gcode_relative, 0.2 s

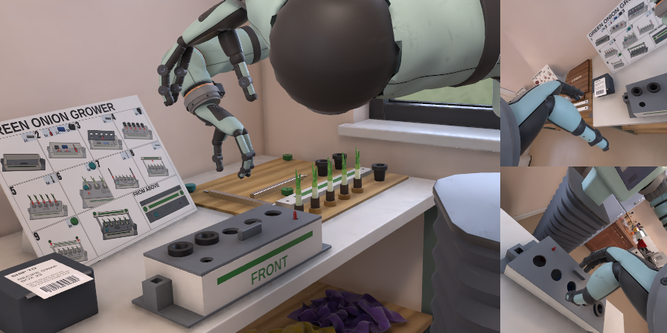R 491 -150 172, 1 1 -100, -81 59 0, 49, tips 13 9 104, 20 70 105, 5 70 105. L 458 116 334, 0 0 -100, -100 0 0, 81, tips 13 10 103, 18 -89 104, 3 -90 105. Base. Camera 294 807 421, 16 -96 -25, -99 -16 -5

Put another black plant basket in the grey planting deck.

T1 G91 G1 X-12.3 Y-46.6 Z-4.7 A-0.1 B-0.3 C8.2 S49.7
T2 G91 G1 X0.1 Y-0.4 Z0.0
